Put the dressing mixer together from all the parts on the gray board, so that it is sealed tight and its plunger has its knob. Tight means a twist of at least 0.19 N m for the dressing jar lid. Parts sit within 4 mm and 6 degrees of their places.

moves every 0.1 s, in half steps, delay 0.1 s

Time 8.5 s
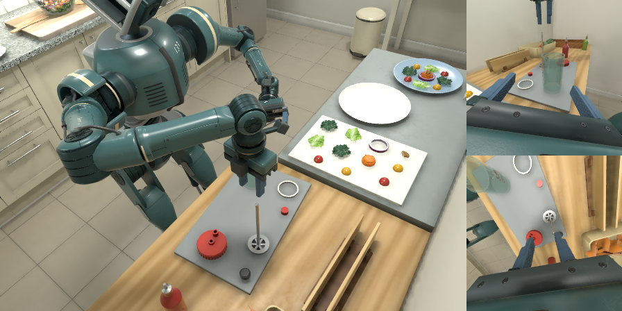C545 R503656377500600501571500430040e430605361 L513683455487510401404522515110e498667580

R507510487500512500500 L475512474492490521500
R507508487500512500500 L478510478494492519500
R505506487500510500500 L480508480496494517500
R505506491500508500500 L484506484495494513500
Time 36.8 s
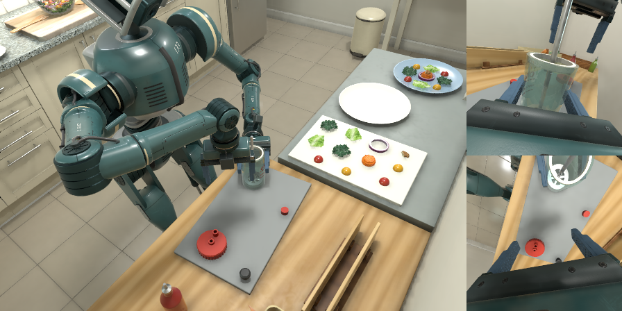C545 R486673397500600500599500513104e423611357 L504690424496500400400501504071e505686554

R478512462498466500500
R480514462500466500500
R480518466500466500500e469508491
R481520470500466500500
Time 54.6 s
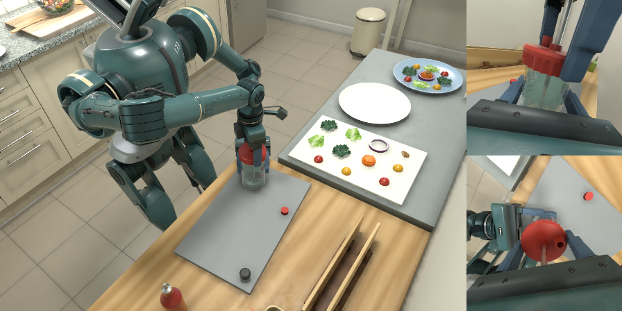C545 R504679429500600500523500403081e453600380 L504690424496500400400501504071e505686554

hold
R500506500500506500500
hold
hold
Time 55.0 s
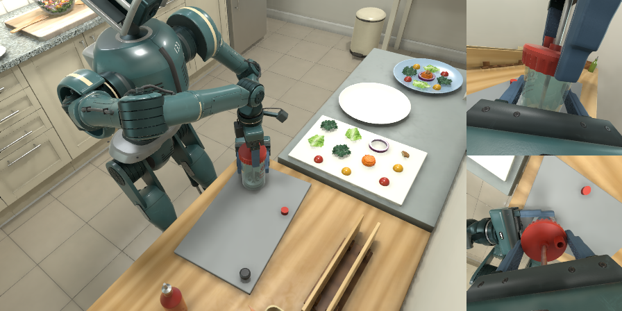C545 R504679429501600500516500401081e453599380 L504690424496500400400501504071e505686554

R500504500500514500506
R500504500500530500500
R500504500500536500500
R500504500500538500500
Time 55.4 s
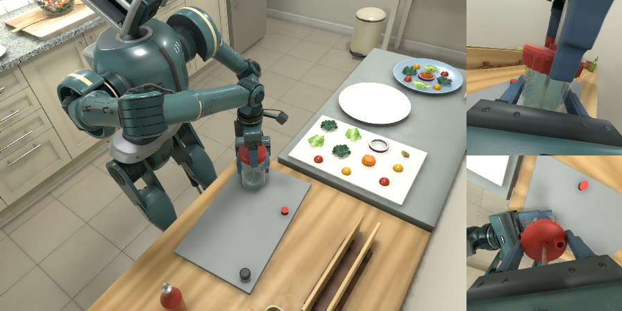C545 R504679429501600500499500400081e453598381 L504690424496500400400501504071e505686554

R500504500500538500500
R500502500500536500500
R500504500502536500500
R500504500502538500500
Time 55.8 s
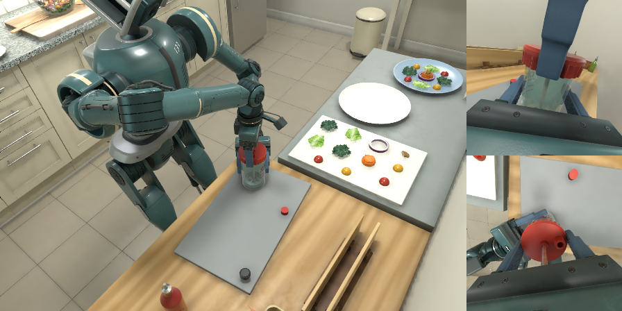C545 R504679429501600500473500404081e453597382 L504690424496500400400501504071e505686554

R498504500500538500500
R498502498500536500500
R498502498500536500500
R498502498500538500500e499488508
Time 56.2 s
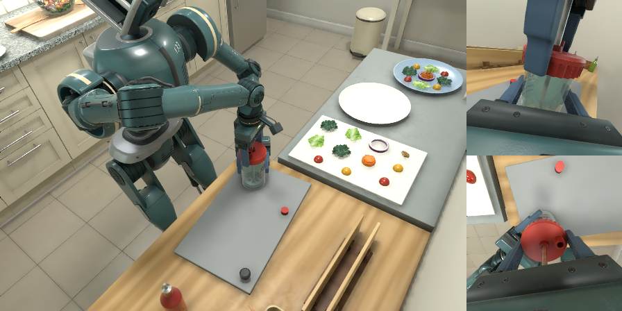C545 R504679429501600500448500414081e452595383 L504690424496500400400501504071e505686553

R498504500500538500500
R500504500500536500500
R500504500500536502500
R500504500502536500500
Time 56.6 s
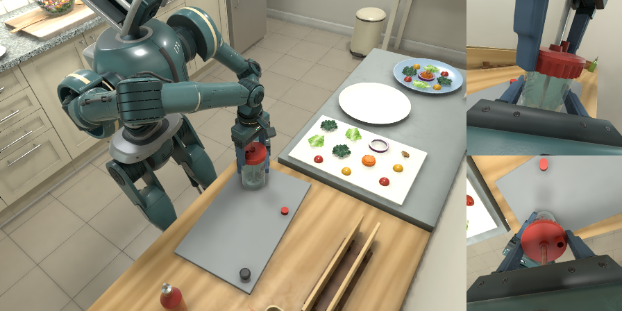C545 R504679430501600500427500432081e452593385 L504690424496500400400501504071e505686554

R500504500502538500500
R500504500500538500500
R498504500500536500500
R498504500500536500500
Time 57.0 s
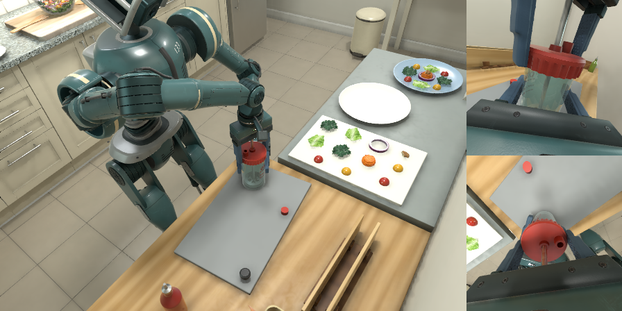C545 R504679430501600500411501454081e452591386 L504690424496500400400501504071e505686554

R498504500500536500500
R498504500502534500500
R498504500502522500500
hold
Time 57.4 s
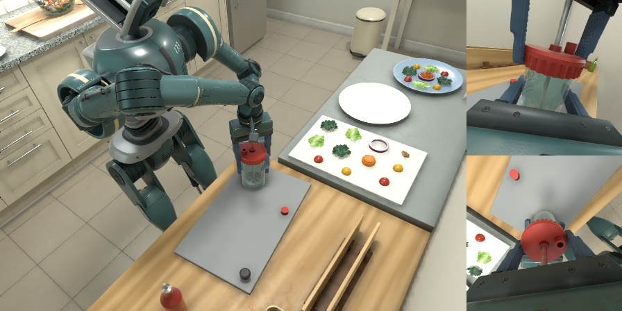C545 R504679430501600500403501475081e452590387 L504690424496500400400501504071e505686554

hold
hold
hold
R498504500500516500500
R498504500500530500500e501488512
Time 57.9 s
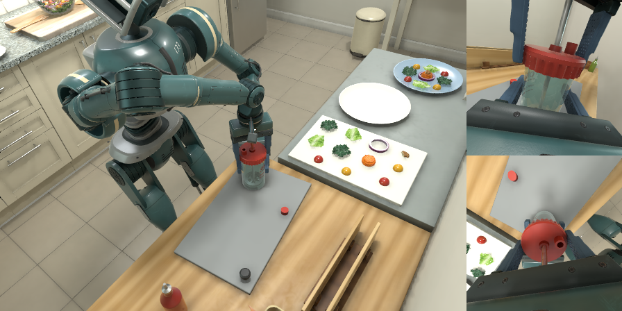C545 R504679430501600500402501480081e452589387 L504690424496500400400501504071e505686554

R498504500500536500500
R498504500500538500500
R500504500500538500500
R500504500500538500500
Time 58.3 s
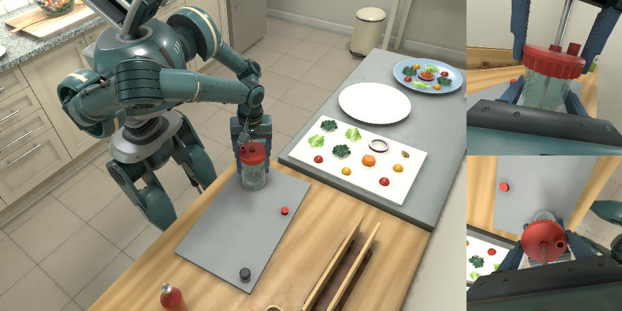C545 R504679430501600500400501507081e452587390 L504690424496500400400501504071e505686554

R500504500500538500500
R498504500500538500500
R498504500500538500500
R498504500500538500500
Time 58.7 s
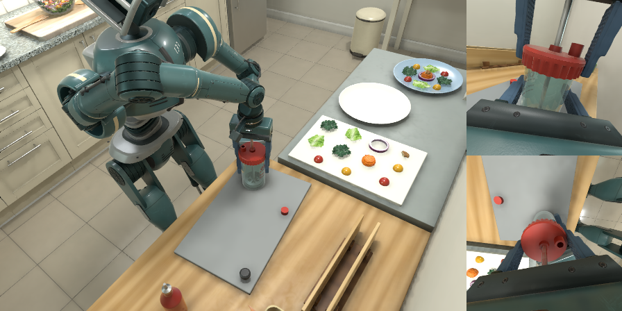C545 R504679430501600499406501534081e452585392 L504690424496500400400501504071e505686554

R498504500500538500500
R500504500500536500500
R500504500500522500500
R498504500500508500500
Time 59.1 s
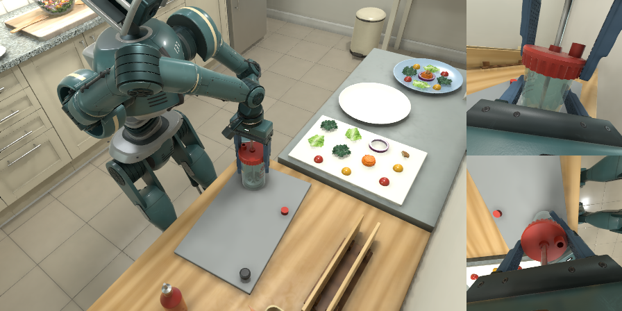C545 R504679430501600499417501555081e452583394 L504690424496500400400501504071e505686554

hold
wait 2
R498502500500500500517
hold
hold
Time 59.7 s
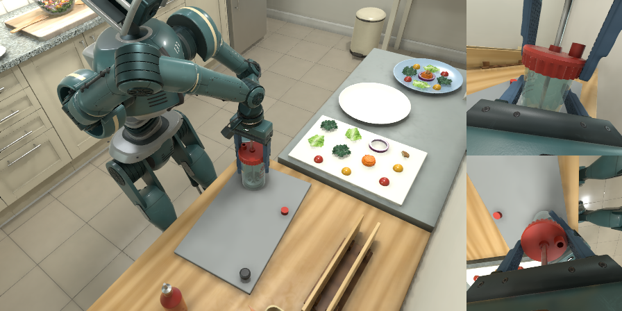C545 R504680430501600500417501555088e452583394 L504690424496500400400501504071e505686554

R500500500500498500500
R500498500500480500500
R500498500500460500500
R502500498500436500500
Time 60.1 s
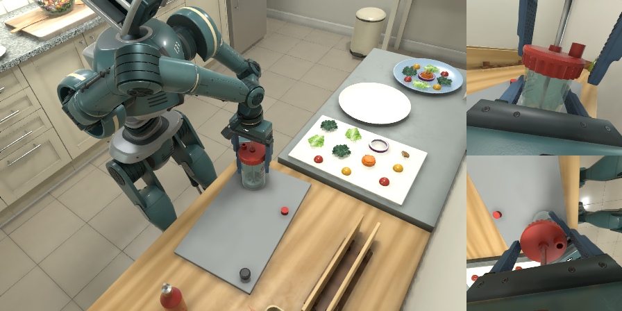C545 R504679430501600500412501547098e452584393 L504690424496500400400501504071e505686554

R502500498500416500500
R500500500500400500500
R500500500500394500500
R500500502500392500500
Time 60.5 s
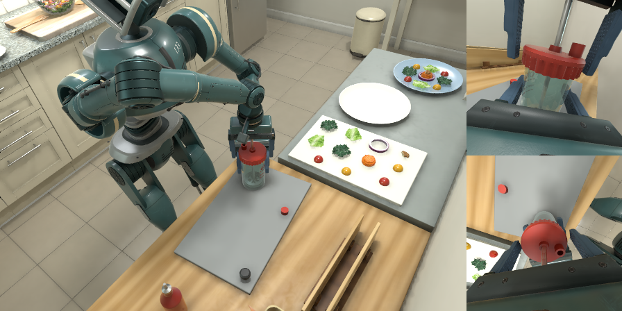C545 R504679430501600500401501484098e452590387 L504690424496500400400501504071e505686554

R500500500500392500500
R500502500500392500500
R500502500500392500500e503522486
R500500500500392500500
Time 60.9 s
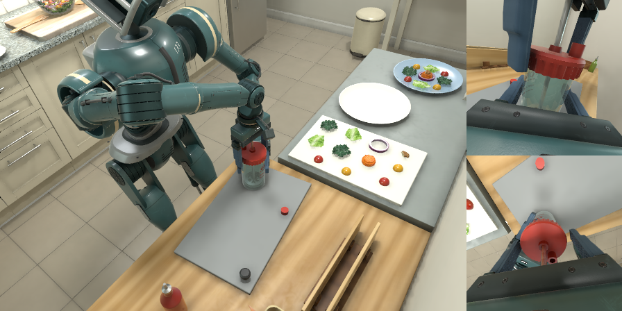C545 R504679429500600501443501418098e453596383 L504690424496500400400501504071e505686554

R502500500500390500500
R500500500500390500500
R500500500500390498500
R500500502500390498500
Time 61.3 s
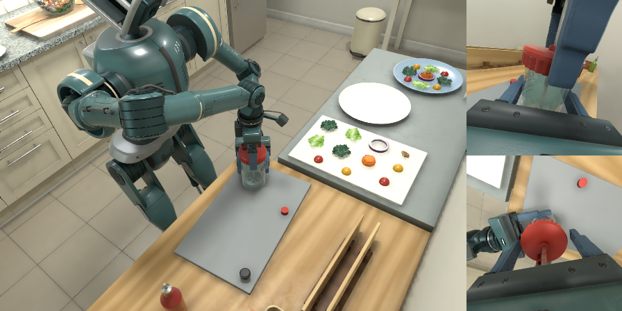C545 R504679429500600501521501402098e453601379 L504690424496500400400501504071e505686554

R500500502498392500500e501516494
R500500500498390500500
R500500500500392500500
R500502500500392500500
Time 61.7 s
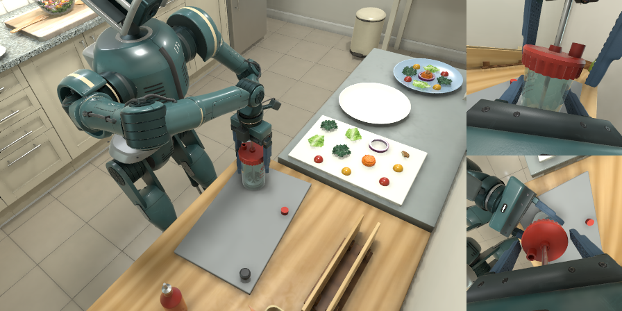C545 R504679429500600500586500448098e453605378 L504690424496500400400501504071e505686554

R500502500500390500500e502514496
R500500500500390502500
R500498498500392500500
R500500498500398500500
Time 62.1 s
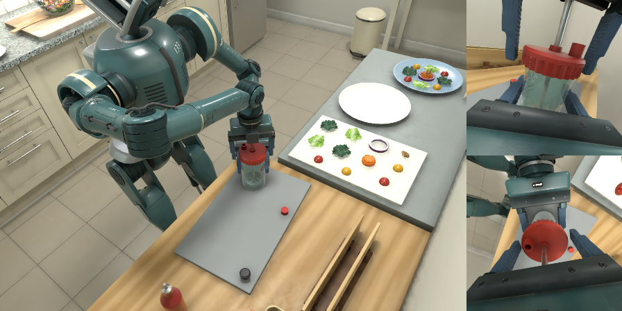C545 R504679429500600500596500527098e453609376 L504690424496500400400501504071e505686554

R500500498498406500500
R502500500500426500500
R502500500500446500500
R500500500500470500500
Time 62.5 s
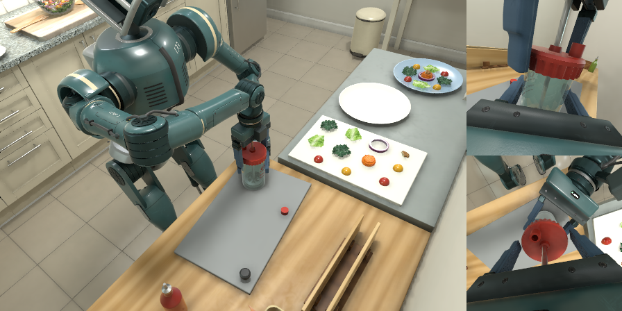C545 R504679429500600500562500578098e453612375 L504690424496500400400501504071e505686554

Re500494502
hold
R500500500500502500497
hold
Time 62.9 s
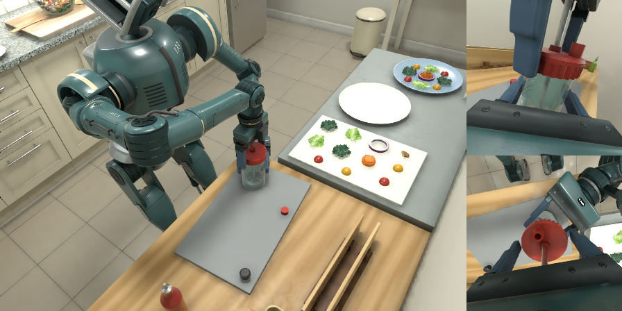C545 R504679429500600500555500583097e453611375 L504690424496500400400501504071e505686554

R500500500500500500497
hold
R500500500500500500497
hold
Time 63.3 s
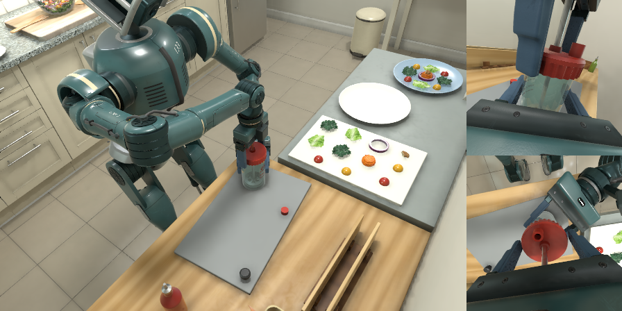C545 R504679429500600500555500583089e453611375 L504690424496500400400501504071e505686554

R502500500500500500497
hold
R500500500500500500497
hold
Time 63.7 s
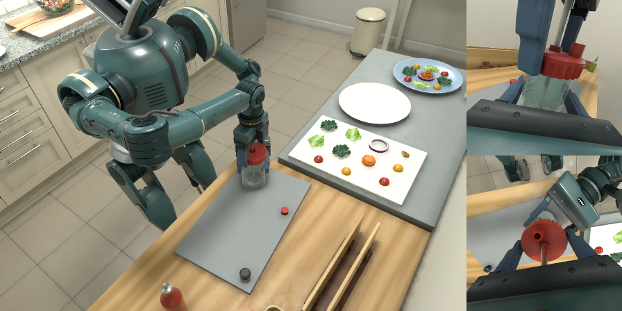C545 R504679429500600500555500583083e453611376 L504690424496500400400501504071e505686554

R500500500500500500497
hold
R500500498500500500497
hold
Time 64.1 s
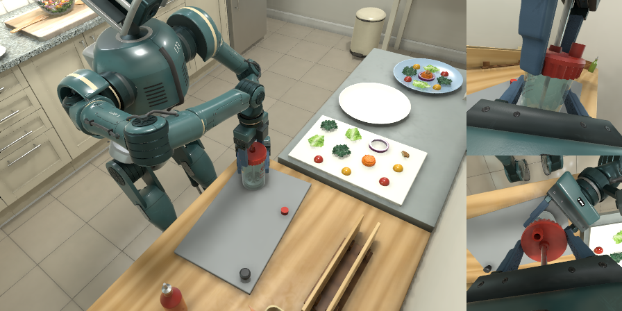C545 R504679430500600500555500583081e453611376 L504690424496500400400501504071e505686554

hold
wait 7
R500500500500516500500
R500502500500532500500
R500502500500538500500
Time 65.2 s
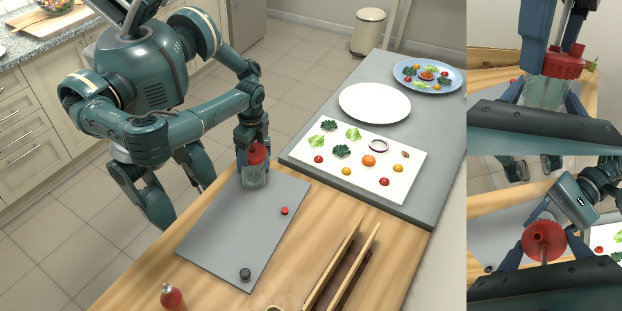C545 R504679429500600500562500579081e453611376 L504690424496500400400501504071e505686553

R500502500500536500500
R500502500500536500500
R500502500500538500500
R500502500500538500500
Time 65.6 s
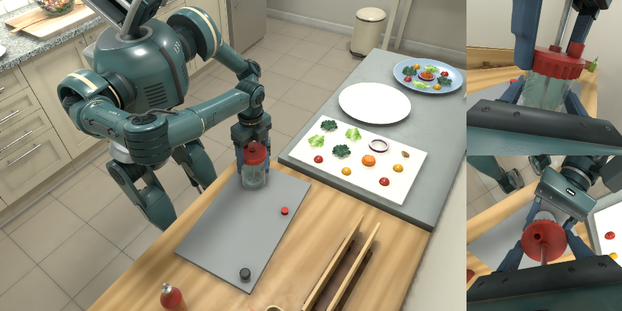C545 R504679429500600500581500559081e453610376 L504690424496500400400501504071e505686554

R500502500500538500500
R500502500500536500500
R498502500500534500500
R498502500500522500500
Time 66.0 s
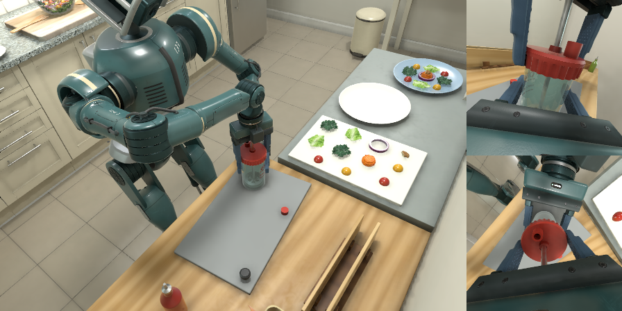C545 R504679429500600500595500531081e453609376 L504690424496500400400501504071e505686554

hold
hold
R500502500500514500500e500492504
R500502500500530500500
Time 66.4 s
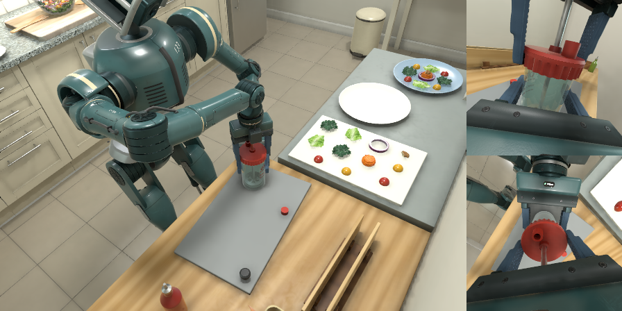C545 R504679429500600500596500527081e453608376 L504690424496500400400501504071e505686554

R500502500500536500500
R500502500500536500500
R500502500500538500500
R500504500500538500500
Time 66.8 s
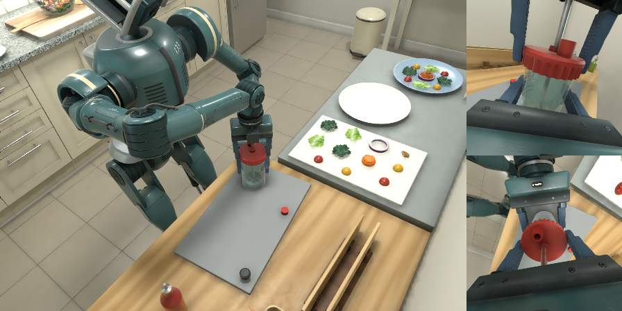C545 R504680429500600500600500500081e453607377 L504690424496500400400501504071e505686554

R500502500500538500500
R500502500500536500500
R500502500500536500500
R500502500500534500500
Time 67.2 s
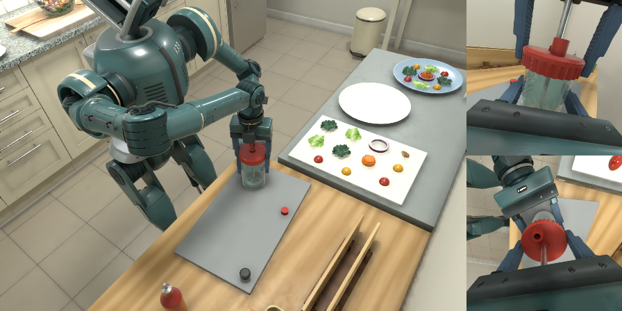C545 R504680429500600500596500472081e453606377 L504690424496500400400501504071e505686554

R500502500500522500500
hold
hold
R500502500500514500500
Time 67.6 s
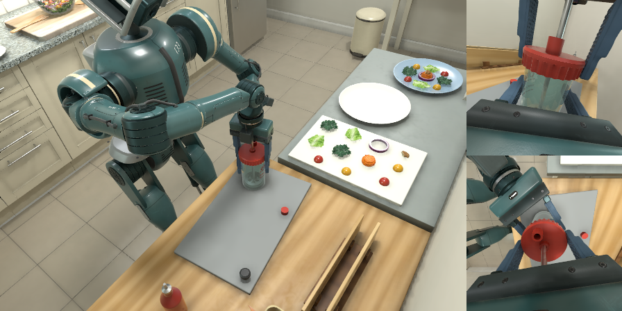C545 R504680429500600500591500459081e453606378 L504690424496500400400501504071e505686554

R500502500500530500500
R500502502500536500500e500490504
R500502500500536500500
R500502500500536500500
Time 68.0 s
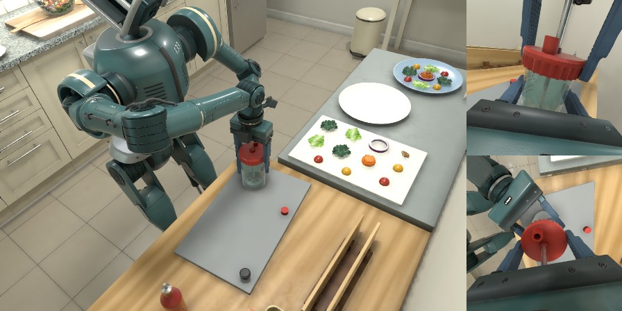C545 R504680429500600500579500438081e453604378 L504690424496500400400501504071e505686554

R500502500502538500500
R500502502502538500500
R500504502500538500500
R500502500500536500500
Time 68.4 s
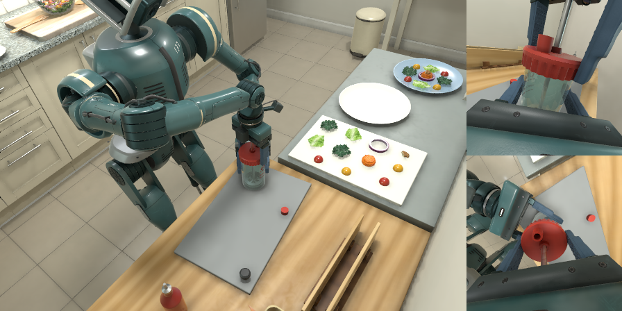C545 R504680429500600500558500419081e453603379 L504690424496500400400501504071e504686554

R500502500500534500500
R500502500500522500500
hold
hold
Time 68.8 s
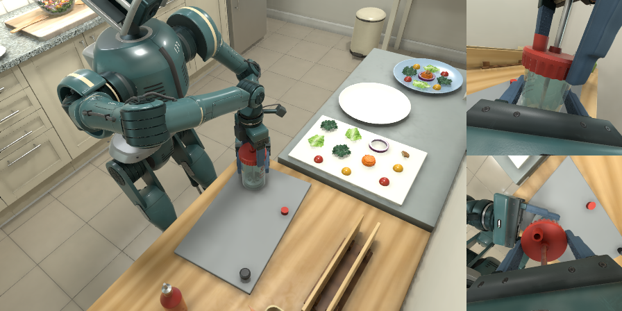C545 R504680429500600500544500410081e453602379 L504690424496500400400501504071e505686554

R500502500500514500497
R500502500500530500500e501490506
R500502502500536500500
R500502502500538500500
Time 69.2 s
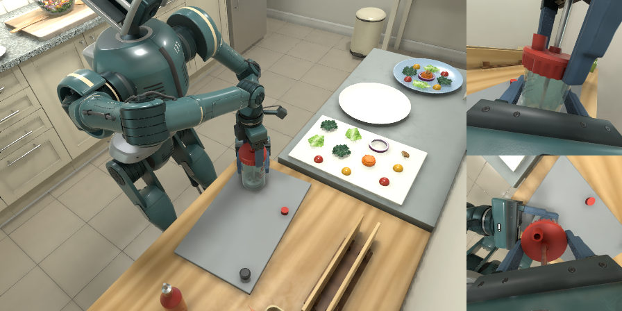C545 R504680429500600500528500404081e453601380 L504690424496500400400501504071e505686554

R500502500500538500500
R500504500500538500500
R500502500500536500500
R500502500500536500500
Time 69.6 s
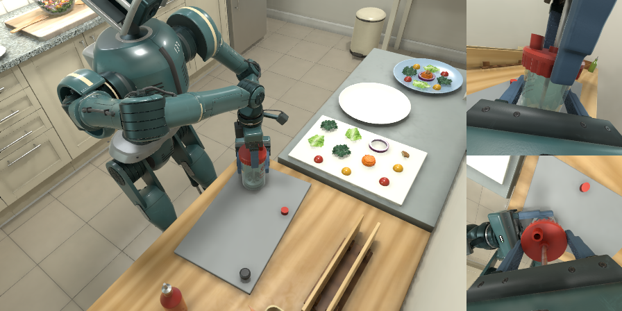C545 R504680429500600500503500400081e453600381 L504690424496500400400501504071e505686553

R498502500500536500500
R498504500500534500500
R498504500500522500500
hold
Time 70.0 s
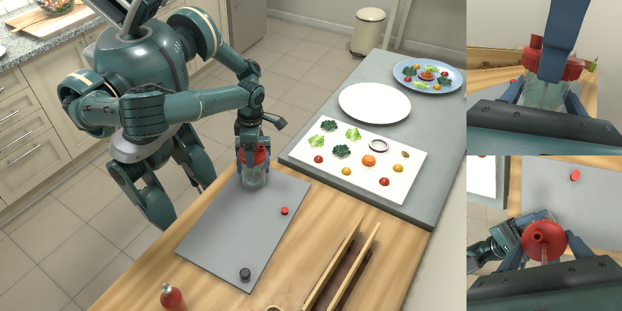C545 R504680429501600500478500403081e453598381 L504690424496500400400501504071e505686554

hold
R500502500500514500500
R500502500502530500500
R500502500502536500500e499488508
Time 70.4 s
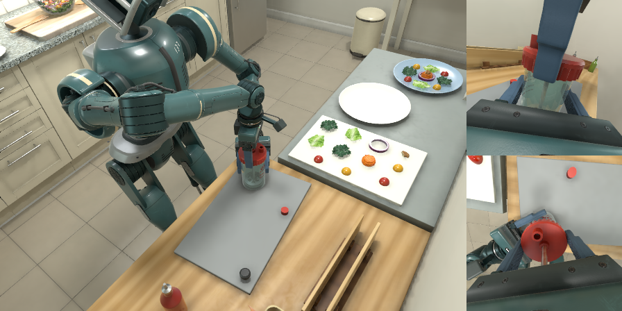C545 R504680429501600500469500405081e453598381 L504690424496500400400501504071e505686553

R498502500500536500500
R498502500500538500500
R498502500500538500500
R498502500500536500500
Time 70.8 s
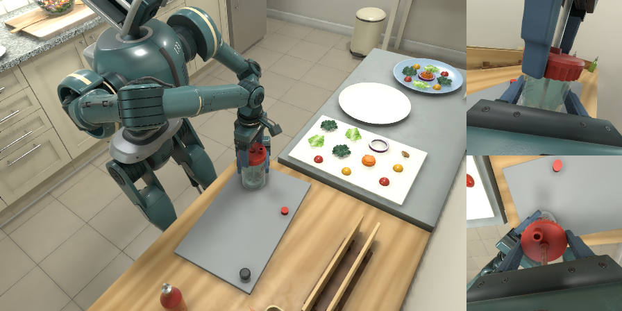C545 R504680429501600500443501418081e453595383 L504690424496500400400501504071e505686554

R498502500500536500500
R500502500500538502500
R500502500500534502500
R500502498500522500497
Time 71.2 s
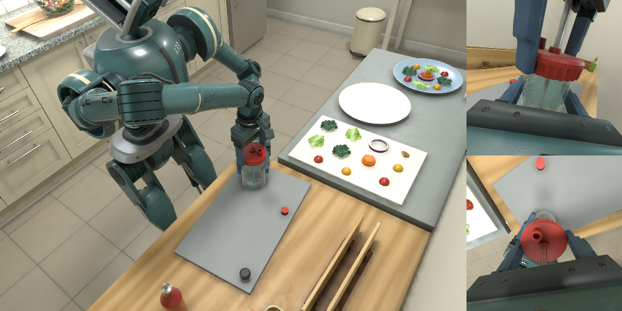C545 R504680430500600500424500436080e453594385 L504690424496500400400501504071e505686553

R500500498500508500497
hold
R500502498500502500500
hold
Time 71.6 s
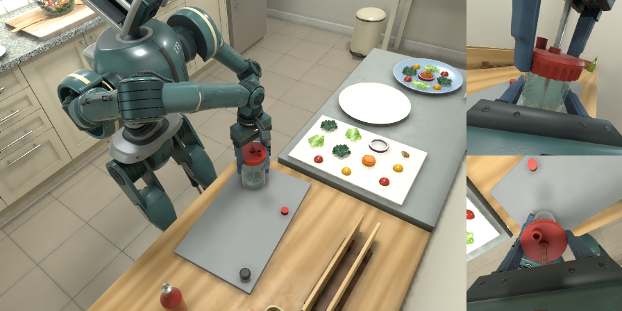C545 R504680430501600500420501440080e453593385 L504690424495500400400501505071e505686553

hold
R500502498500516500500
R500502500500532500500
R500502498500538500500
R500502498500540500500
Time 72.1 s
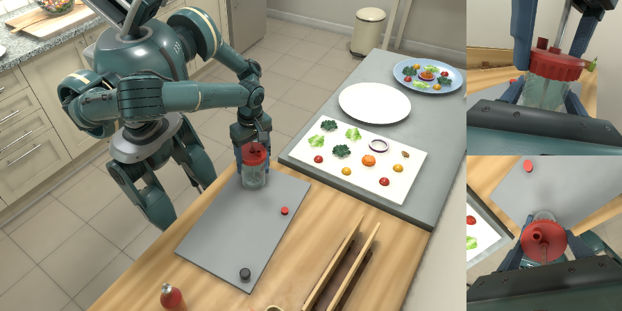C545 R504680430501600500412500452080e453592386 L504690424495500400400501505071e505686553

R500502498500540500500
R500502498500540500500
R500502498500542500500
R500500500500542500500
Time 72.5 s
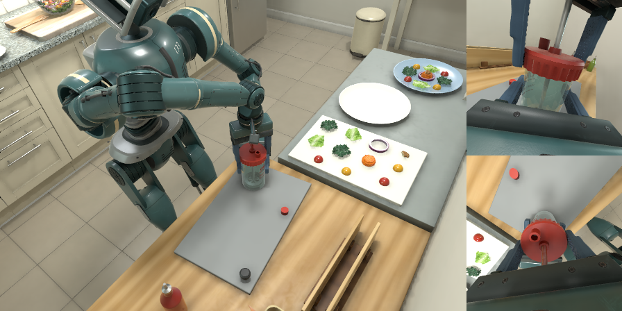C545 R504680429501600500403501477082e452590387 L504690423494500400400501506071e506686553

R500500500500542500500
R500500500500538500500
R500500500500524500500
R500500500500512500500
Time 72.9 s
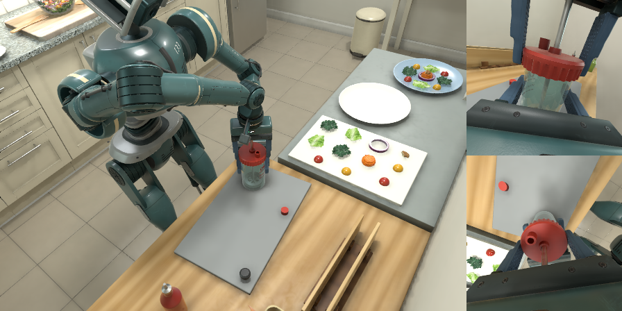C545 R504680430501600500400501503081e453589389 L504690423494500400400501506071e505686553

hold
hold
R500500500500504500517
hold
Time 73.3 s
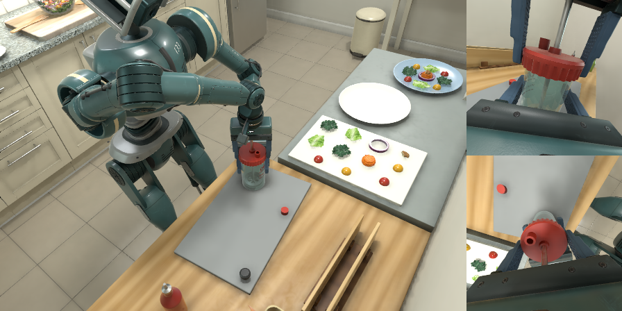C545 R504680430500600500400500506089e453589389 L504690423495500400400501505071e505686553

hold
hold
hold
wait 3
R500496500
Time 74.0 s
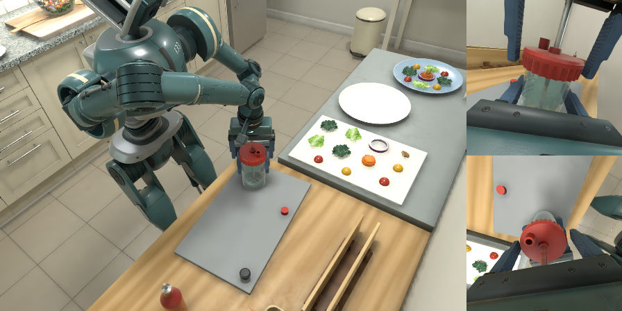C545 R504680430501600500400501507098e453589389 L504690424496500400400501504071e505686553

R500488500
R500478500
R500468500
R500464498500498500500
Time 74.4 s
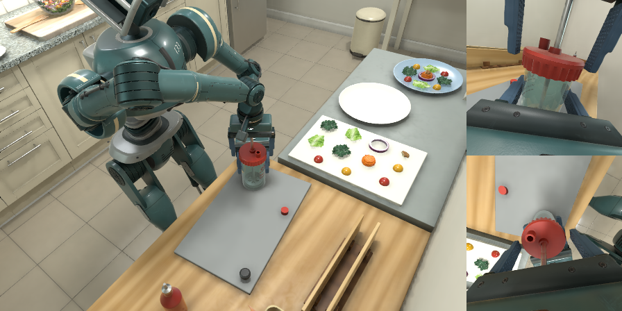C545 R504676430501600500400501506098e451587389 L504690424496500400400501504071e505686553

R503464492500496500500
R516466476500488500500
R530470459500482500500
R539478448500480500500
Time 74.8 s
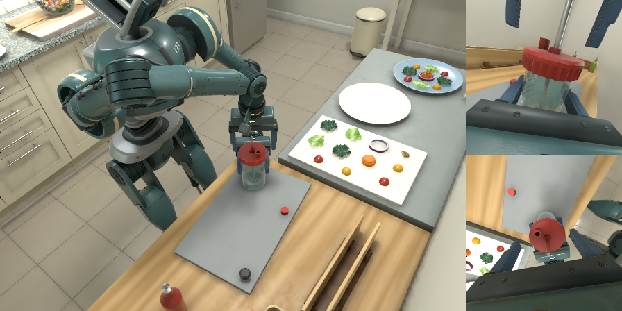C545 R507669425501600500400501498098e449586386 L504690424496500400400501504071e505686553

R542486443500480500500
R538502444500482500500
R536516444500486500497
R535528446500488500500
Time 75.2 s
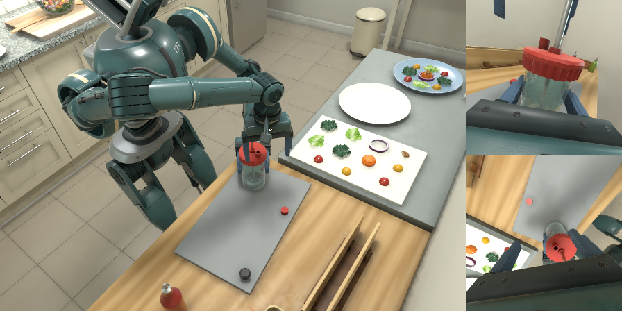C545 R515668413500600500401500485096e450592383 L504690424496500400400501504071e505686553

R533538448500488500497
R532546455498488500500
R528548463498488498497
R521550472500490498500
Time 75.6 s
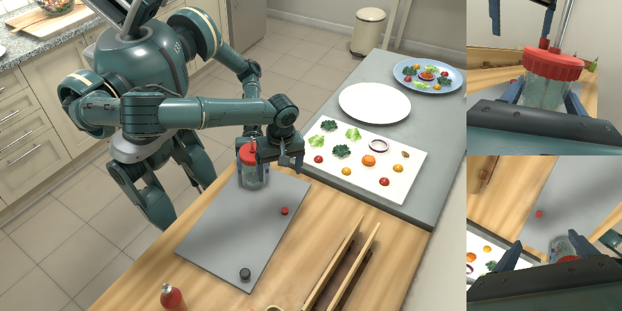C545 R522678403500600500403500476090e454601381 L504690424496500400400501504071e505686553

R512552481500492498497
R509556487
R505560489500496500497
R505560491e514532503
